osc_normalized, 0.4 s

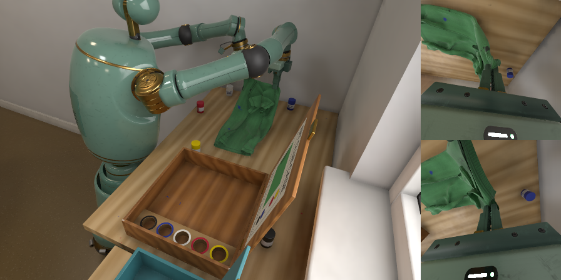R 644 -219 170, 3 1 -100, 89 46 3, 4. L 573 -116 185, 20 -30 -93, 84 54 0, 4. Base. Camera -79 -955 672, 38 68 -63, 88 -48 1

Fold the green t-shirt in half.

[-0.250, -0.175, 0.012, 0.051, -0.064, 0.077, 1.00, -0.272, -0.194, 0.032, 0.000, 0.000, 0.000, 0.89, 0.000, 0.000, 0.000]
